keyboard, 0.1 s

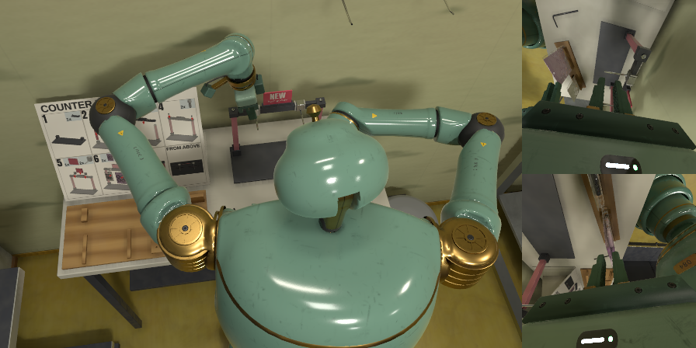R 120 1062 615, -32 93 -18, 46 -1 -89, 14. L -27 957 752, 15 99 3, -13 -1 99, 16. Base. Camera 1232, 0 86 51, 100 0 0

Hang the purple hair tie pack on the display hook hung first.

R> a1 f2 s1 L> a3 r3 s12 l2
